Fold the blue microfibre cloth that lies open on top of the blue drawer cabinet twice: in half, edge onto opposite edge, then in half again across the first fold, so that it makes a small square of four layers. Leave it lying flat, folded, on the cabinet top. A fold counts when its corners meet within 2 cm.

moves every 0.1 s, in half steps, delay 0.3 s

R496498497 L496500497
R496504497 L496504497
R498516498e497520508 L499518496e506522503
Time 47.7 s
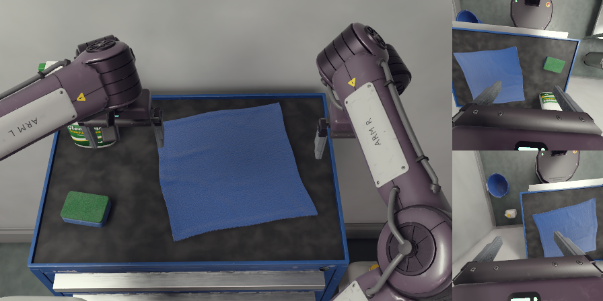C557 R553698375500600500400500499110e550629299 L451698382500600500400500499110e402627320

R499532496e497536508 L499534496e506538503
R499546496e499546506 L496546497e503548505
R496548497e501546506 L496548497e503548507
R496542497e499544508 L498544498e503546505
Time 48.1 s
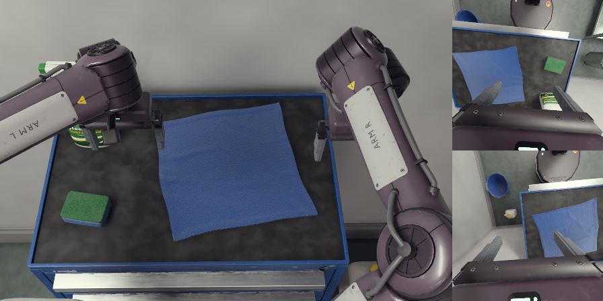C557 R553701375500600500400500499110e551630299 L451701382500600500400500499110e402629320

R496536497e497540508 L496538497e506542503
R499534496e495538507 L497534495e506540501
R499526496e491536506 L497526495e511538498
Re490522508 L499512496e513526496
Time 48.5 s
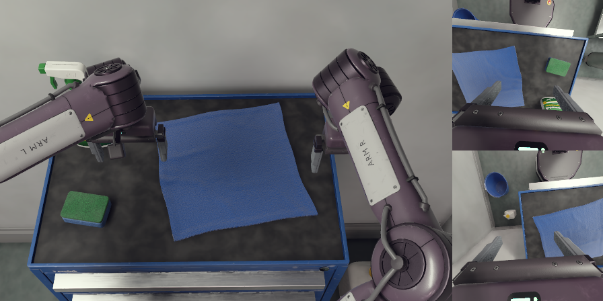C557 R553711375500600500400500499110e551640299 L451711382500600500400500499110e402638321

hold
hold
R496500497 L496500497
hold
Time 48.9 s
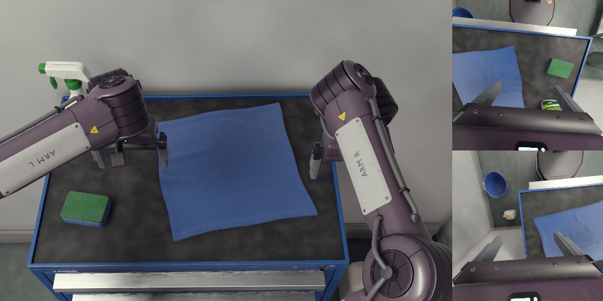C557 R553716375500600500400500499110e551647299 L451716382500600500400500500110e402645320

R498500498500500500460 L498500498500500500460
R496502497502494500460 L501502494502504498460
R492504499504488501460e496496497 L506506491502510498460
R488508498504480503500e495494493 L511510486504516499500
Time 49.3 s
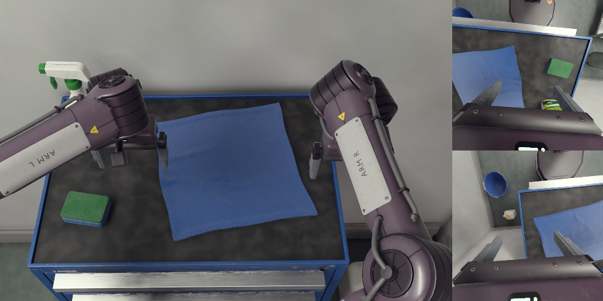C557 R553716375500600500400500499110e550647299 L451715382500600500400500499110e403645320

R486512498506470503460e506500491 L518514481507524497460
R484516499507464505460e514508490 L520516479507528495460
R484516499507464505460 L522518479509528497460
R484518499507464505470 L522518479509528497466
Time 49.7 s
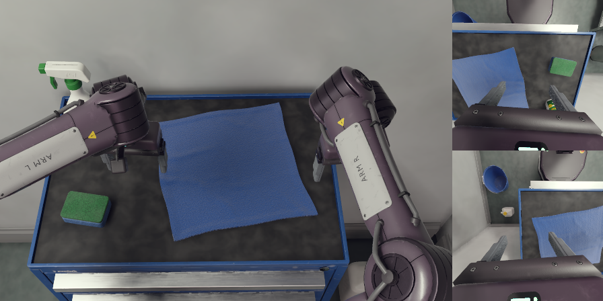C557 R551717375498600502401499487080e551646298 L453717380501600503400500509085e401645320

R484518499507464505500 L522518479507530495500
R484518499507464505500e523518498 L520518479507530495500
R484518499510464504500 L520518481509528497500
R484518499508464503500 L520520481509528497500
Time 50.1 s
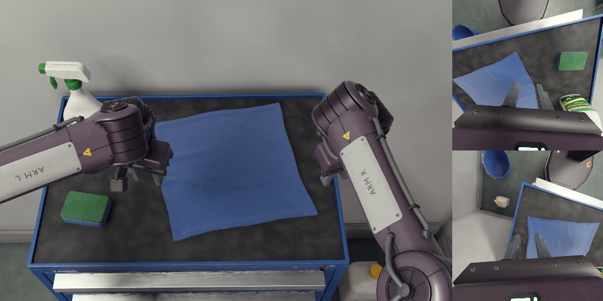C557 R548722376493600506408496460029e554648294 L459721376504600508405502531029e396645320

R484518499507464505500 L520520479507530495500
R486520500507464505500 L517520483507530495500
R486520500507462505500 L517520485507528497500e498502502
R486520500507462505500 L517522483509528497500e500502500
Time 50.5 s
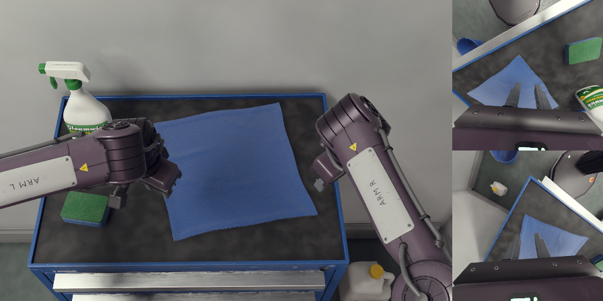C557 R545726376488599509423496436029e559651293 L464726372509599512414501551029e393646321

R488522498509464506500 L517522483509530495500e495504503
R488522498509464506500 L515522484507528495500
R488522498508464503500 L513524486507528497500
R490524498508464503500 L510526488509530497500
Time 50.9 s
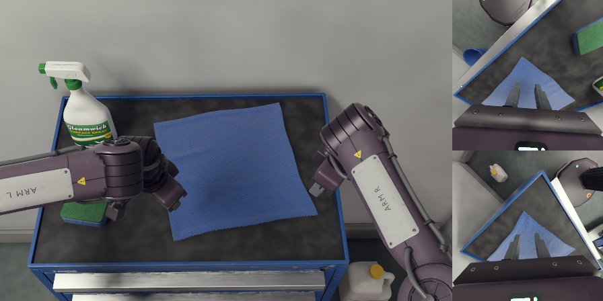C557 R542731377481598510445497417029e561653292 L468731369514598515428500569029e391646321

R490526500507464505500 L508526489509528495500
R492526499507464505500 L508526491507528495500
R492526497507464505500 L508526491507530497500
R492528497507464505500 L506528491509530497500
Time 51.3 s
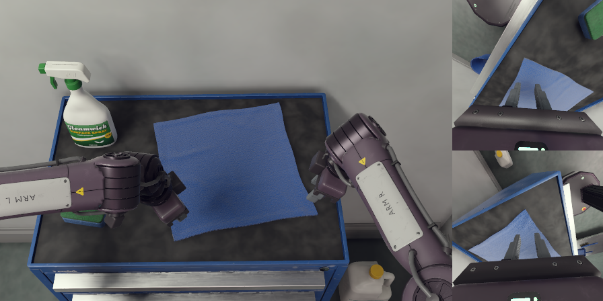C557 R540737377474596509470501405029e563655292 L471737366520596517445497583029e390647323

R494530499508464503500 L505530493509528495500
R496530499508466503500 L503530494507526495500e499510508
R496524499507470505500 L499526496507524497500
R496518497506478503500 L499518496504518499500
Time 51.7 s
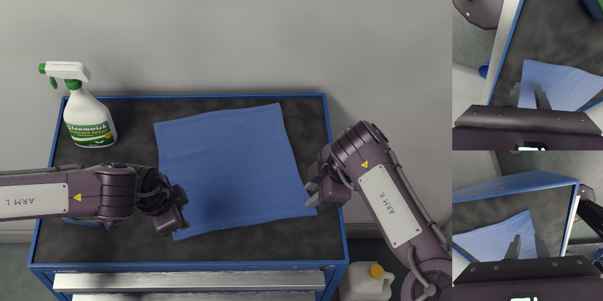C557 R539743377468595506498506400029e563657295 L473743365527595517465493593029e388650325

R499510496504488501500 L498510498502510498500
R499504496502494500500 L498504498
hold
hold
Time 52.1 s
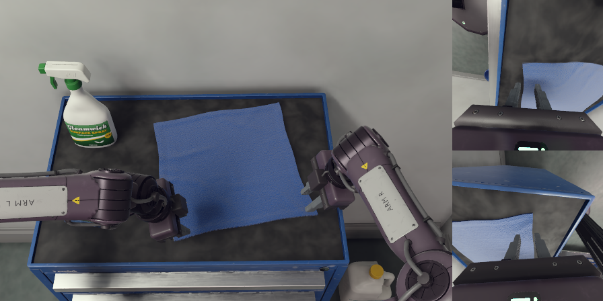C557 R539748377465594503518510402029e563659298 L474748364531594516480490597029e387651326

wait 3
R497496495 L497498495
R495496495
hold
L496498497
hold
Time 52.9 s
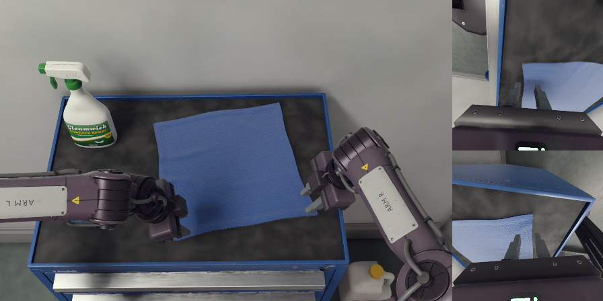C557 R539749377465593503519511402029e563659298 L474749364532593516480490598029e387652326

R498500498 L498500498
R500512498 L498514500
R502526500 L498528500
R502536502 L498536500
R500538500 L498538500
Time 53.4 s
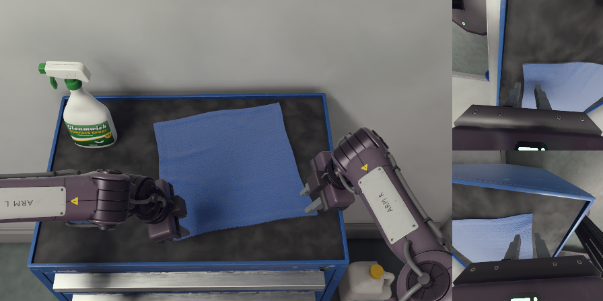C557 R539749377465593503519511402029e563659298 L473749364532593516480490598029e387652326

R498532498 L496534497
R496524497 L496524497
R497518495 L497518495e511506506
R499514496 L498514498
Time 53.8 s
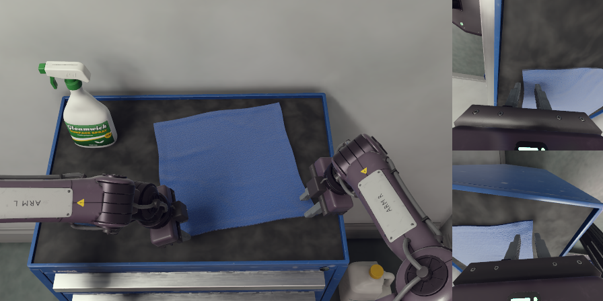C557 R539756378465593503519511402029e564662300 L473756365531594516480490598029e388655329

hold
R498502498
hold
R498502498500500500471 L498502498500500500471
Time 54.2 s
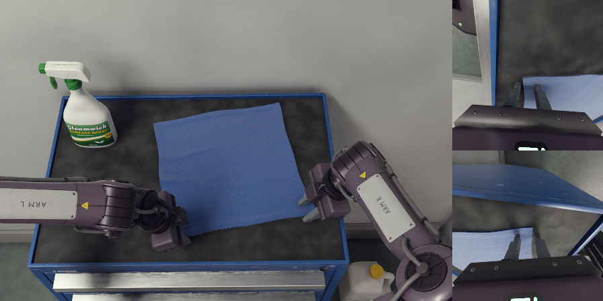C557 R539761377464593503519511402029e565664301 L473761364532593516480490598029e389657331

hold
hold
hold
hold
L498500500
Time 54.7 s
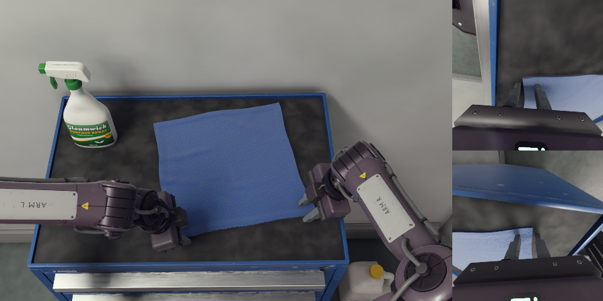C557 R539761377464593503519510402025e565664301 L473761364532593516480490598029e389657331

hold
hold
hold
hold
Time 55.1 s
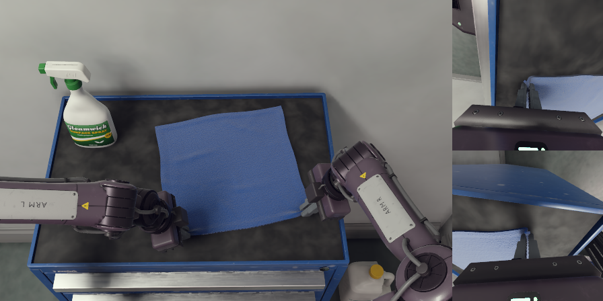C557 R539761378464593504519511403004e565664301 L473761365532593517480489597004e389657331

R500490488 L500490490
R501474480 L501474480
R504446468 L504446466
R506420456 L505422458
R506408452 L506410454e487458461
R505404458 L505406458e489458457
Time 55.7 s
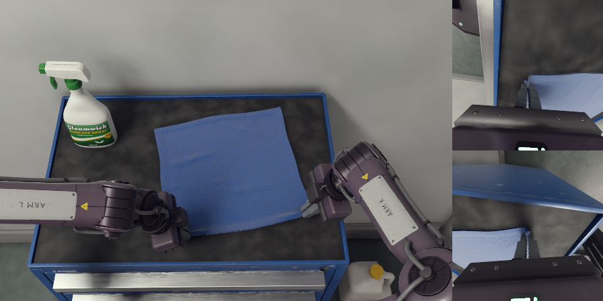C557 R539759376464593504519511402004e565663299 L474759363532593516480490598004e389656330

R503402470 L503402470502500500500e487462457
R500404488500500500500 L500404488504500501500e489468459
R494424525510500502500 L492426525510500502500e499478469
R485452562518498503500 L485454564516500503500e509486483
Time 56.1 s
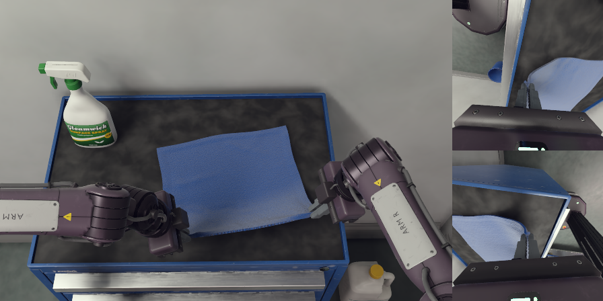C557 R541740367464593504519512403004e565656286 L475740354532593517480489597004e385647321

R481494586520498503500 L483496586517500505500
R480530592517500505500 L482530592520500503500
R483550584515502505500 L481552582518500503500
R483554572516502503500 L482554568514500502500e519522530
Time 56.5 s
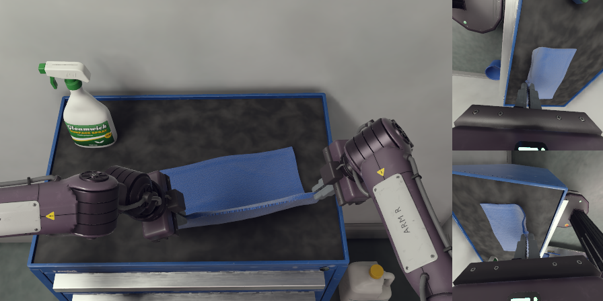C557 R540724372463592510520518404004e562652285 L474724359530592524481482596004e384641314

R488542547512500502500 L486542544510500502500e518518524
R492528525508500501500 L490528523508500501500e513514517
R494512509 L495512507
hold
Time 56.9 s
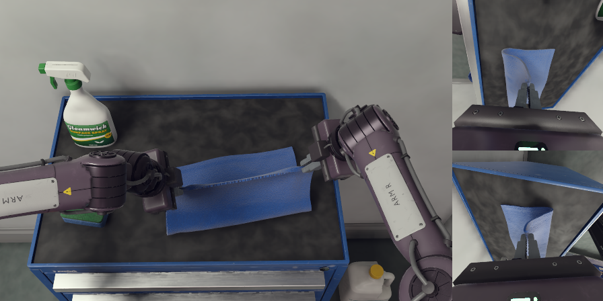C557 R537733391461590520519529406004e563657296 L471734378528590534481471594004e387645320

R498498498
hold
hold
hold
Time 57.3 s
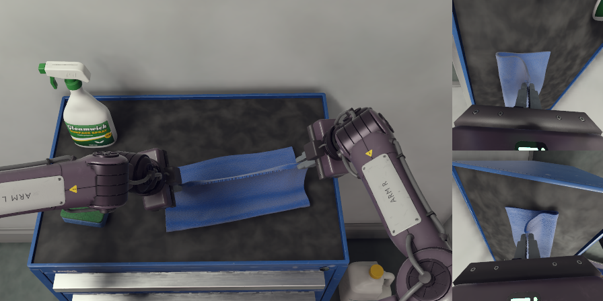C557 R536737394460589523519532407004e563660299 L470737381527589537481467593004e389646321

hold
hold
hold
R494506513502500500500 L494508513
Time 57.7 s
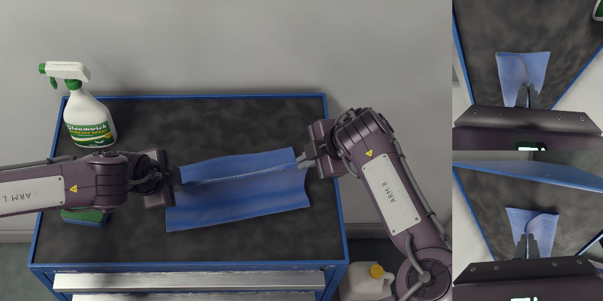C557 R536738395460589523519532407004e563660299 L470737381527589537481468593004e389646321

R491518531 L491520531
R487536549502500498500 L485536548502498500500
R485546560504500499500 L483546560504498501500
R487550552504500501500 L487548552
R489544539 L487546538e502542535
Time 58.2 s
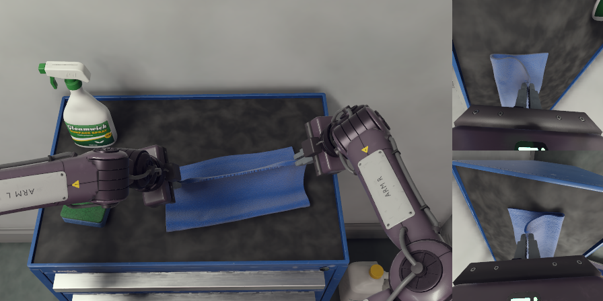C557 R535740399460589523519533407004e562661303 L469740386527589537481467593004e389648323

R492536525 L490538525504500499500e499540530
R493528517 L491530515
R494520509 L494522509
R497514506 L497512506
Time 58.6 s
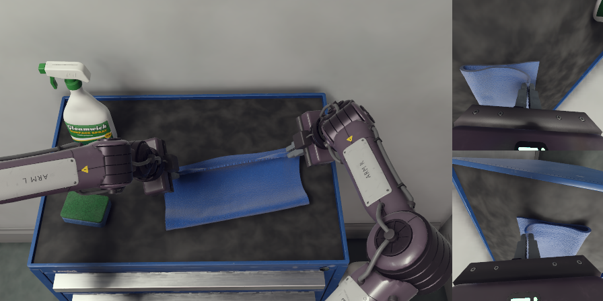C557 R532751411460588524519534408004e558666314 L467752397527589538481466592004e391656330

R500506502 L498506502
hold
hold
hold
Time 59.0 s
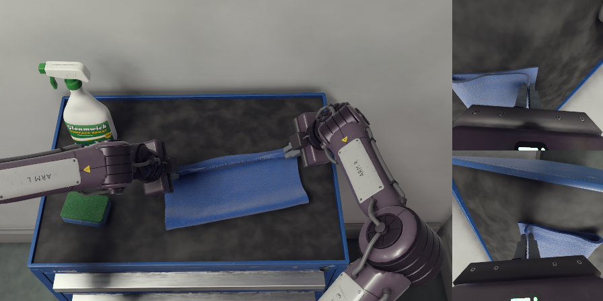C557 R532756413460588524519534408004e557669318 L466756399527588539481465592004e391660333

hold
R498498498500500500540 L498498498500500500540
R498498498500500500540 L498498498500500500540
R498498498502500500540 L498498498500500500540
R498498498502500500540 L498498498500500500540
R496498497500500500533 L498498498500500500531
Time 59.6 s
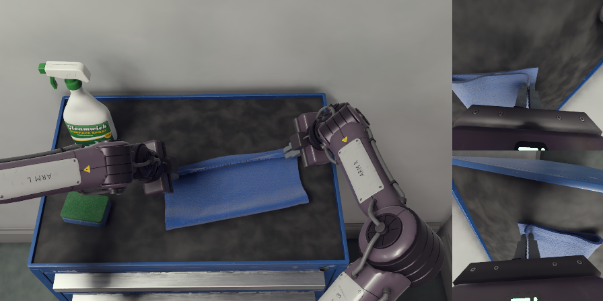C557 R532756413460588524519534408004e557670318 L466756399527588539481465592004e391661333

hold
hold
hold
R499494496 L498496498
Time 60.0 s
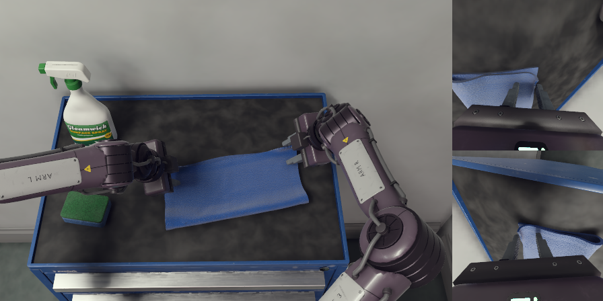C557 R532756413460588525519534408041e557670318 L466756399527588539481466592043e391661333

R497486495 L499484494
R493476493 L500468490
R486470489499512504500 L501462484498502498500
R480470486499524508500 L500462476496504497500
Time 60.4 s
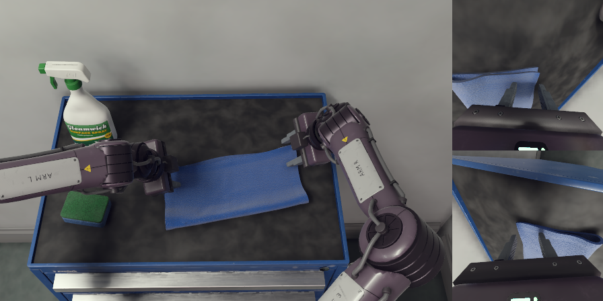C557 R531756413460588524519534408045e557670318 L466756399527588538481466592045e391661333

R476476484498530510500 L503468472496504497500
R475480481498534512540 L506476468497504495492e492488490
R473484481498534512540 L506480467495506495500
R471488481498534512540 L506482465495506495500
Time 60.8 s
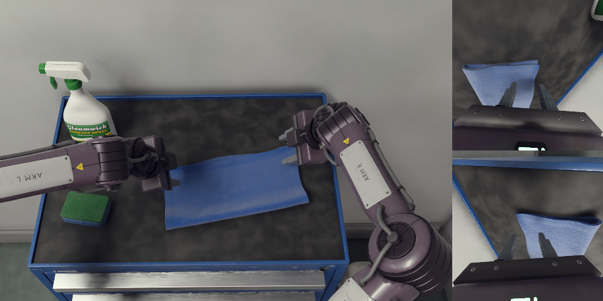C557 R528750411459587529506534406045e559668314 L467748396529588537482467593045e388657331

R467490480498536514540 L507486463495506495500
R465492478498536514540 L507488461495506495500
R463492477498534512527 L509490459497506495500
R464494475496534511500 L508492457497506495500e491496494
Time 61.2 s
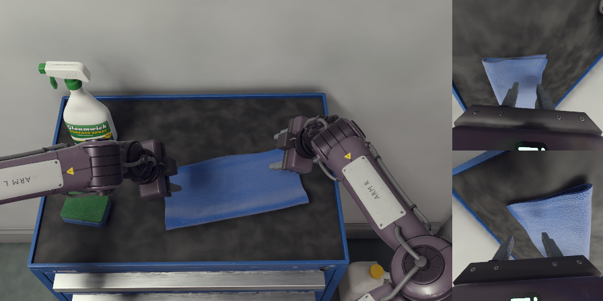C557 R523747408460584538478532408066e565669307 L469744389533589532485471595037e385654328

R464496475496534513500 L508496457495506495500e491496494
R464498475498534514500 L508496457495506495500
R465500478498536512500 L509498459495506495500
R465500478498536512500 L509500461495506495500
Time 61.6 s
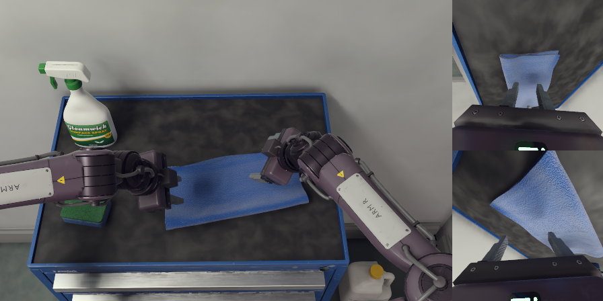C557 R515746403464581547451526417085e569672302 L471742380538588528488475596037e381653327

R467502478498534514500 L507502461495506495500
R469504480498534514500 L507502463497506495500
R473504483498534512500 L506504468497506495500
R475504483496534511500 L505506470495506495500
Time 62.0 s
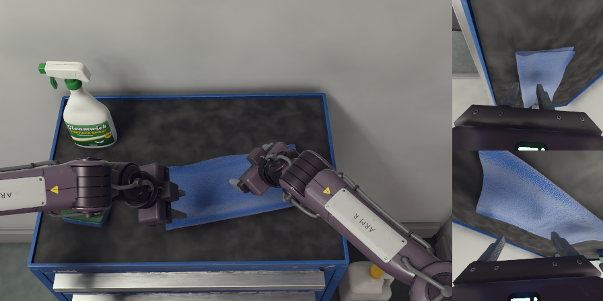C557 R508747398470578554428519433100e571674300 L473742371542588523492479597037e379653326

R476504484496536513500 L503504474495506495500e495506503
R482506487498536514500 L502506478495506495500e495504503
R487506492498532512500 L501506484497504495500
R491504494498528510500 L502506488497504495500
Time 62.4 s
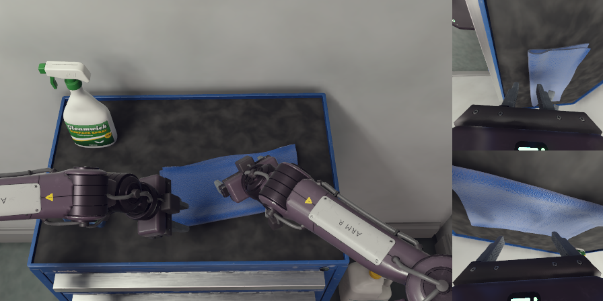C557 R502748395477577560412510454100e569673302 L475743365546587518495482598037e376655326

R493504495499522508500 L499504494496504497500
R497502495499514504500
L498500498
hold
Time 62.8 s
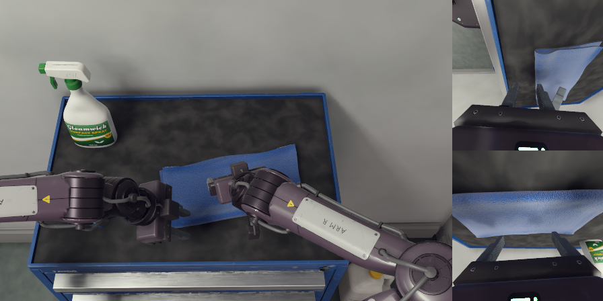C557 R500749394485576563403501476100e566671306 L475745362549586514498485599037e375656327

hold
hold
R496510499
R496522501
R498528502
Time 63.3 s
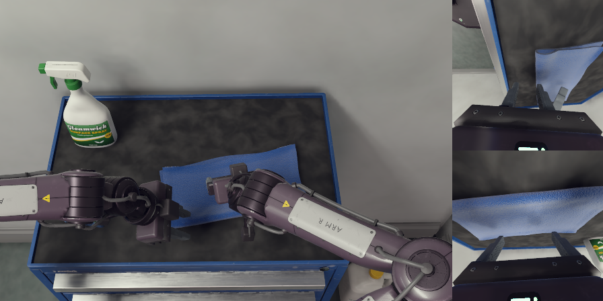C557 R500750393487576563402500480100e565670307 L475745362549586513499486599037e374656327

R498530500
R498528498
R498522498500500500500
R498514498
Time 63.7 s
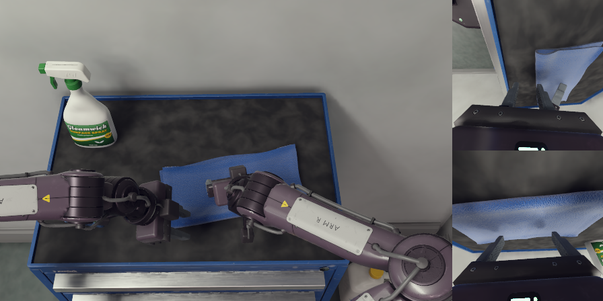C557 R500754394487576563402500480100e565671309 L475745362549586513499486599037e374656327

R498508498
R498504498500494500500
R498502500500486500500
R500502502500478500500
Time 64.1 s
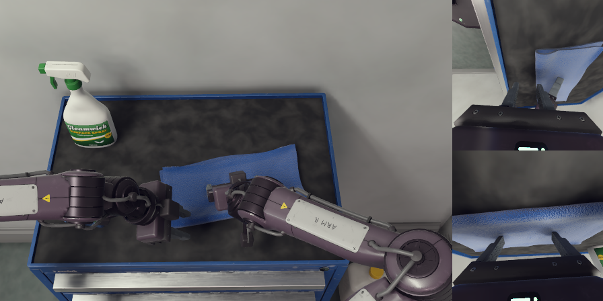C557 R500759394487576563402500480100e564673311 L475745362549586513499486599037e375656327

R499502504500470500500
R499502504500464500500
R499502504498464500500
R499502504498464500500
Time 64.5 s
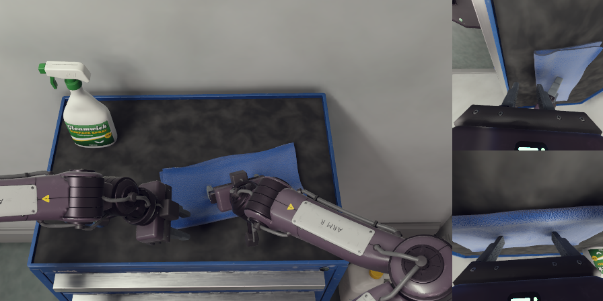C557 R499760395481576562404500471100e567674309 L475745362550586513499486599037e375656327

R499502504500464498500
R499502504500464498500e502510502
R500502502500464500500
R500502502498462500500
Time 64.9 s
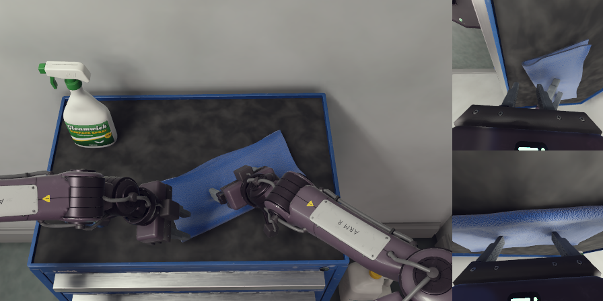C557 R499759396465576555415500447100e570677306 L475745362549586513499486599037e375656327

R499502504498462500500
R497502504500464500500
R497502504500464498500
R500502502500464498500
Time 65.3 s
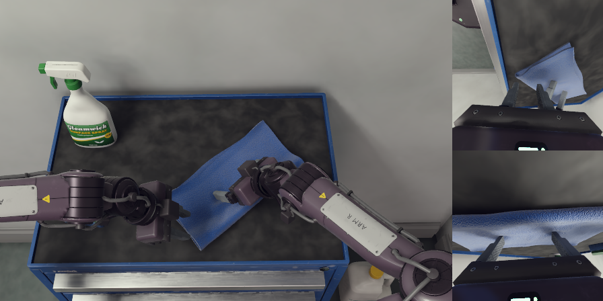C557 R500759397452576544433500426100e570678306 L475745362549586513499486599037e374657327

R498502502500464500500
R498502500500464500500
R500502498500464498500
R499502496500464498500
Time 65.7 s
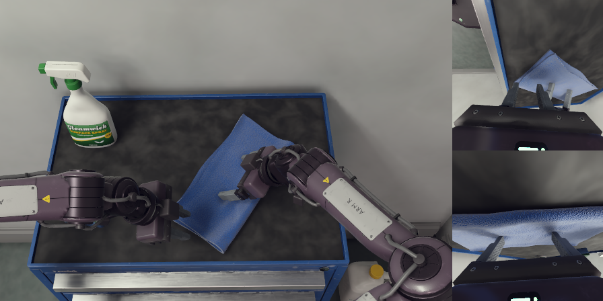C557 R499759399442576530455500411100e566677311 L475745362550586513499486599037e374657327

R499502496498464498500
R498502498500464500500
R498502498500466500500
R499502496500474498500
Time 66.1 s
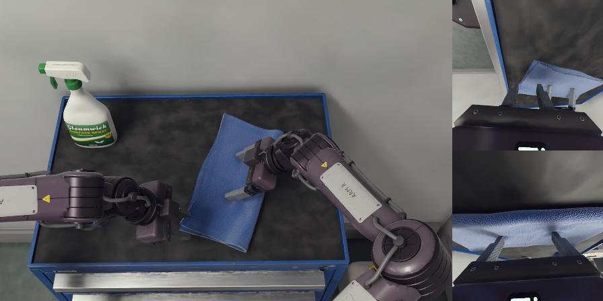C557 R500759399437576513480501402100e561675317 L475745362549586513499486599037e374657327

R497502495500482498500
R499502496500490500500
hold
hold
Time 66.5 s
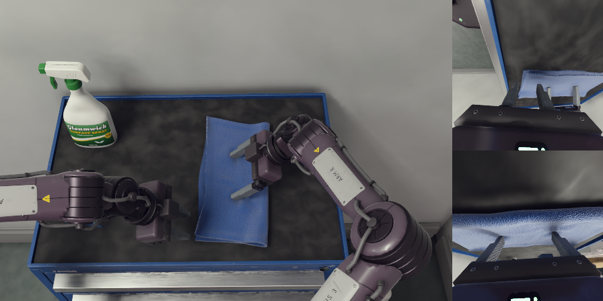C557 R500759399435576498503500400100e555674323 L475745362549586513499486599037e374657327

hold
R499488494 L500500498
R500472488500500498500 L506500499
R505454470503502494500 L513502498
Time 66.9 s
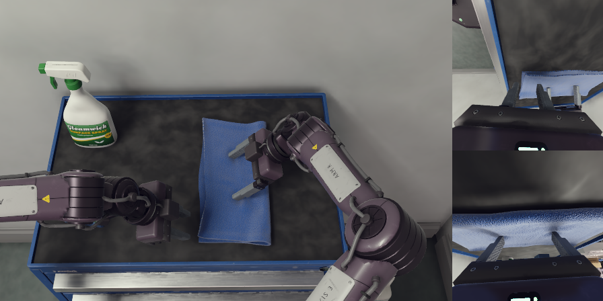C557 R500759399435576496507500400100e554675324 L475745362549586513499486599037e374657327

R513440449505504493460 L519504497500502498500
R519446426508504491460 L521504496
R523464413508506491460 L521504496500502500500
R525482407508506491500 L518506499
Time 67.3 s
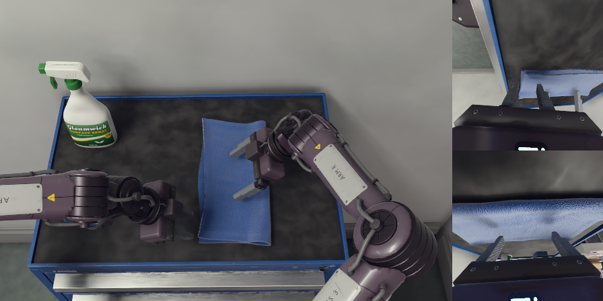C557 R501753395437578497506502400100e555670320 L478746362550586513499486599037e376657328

R527494405508504489460 L518506501500502500500
R524504411508506489462 L520506500
R520510422506506489500 L520506500
R512512445506504491500 L518506499e525500506
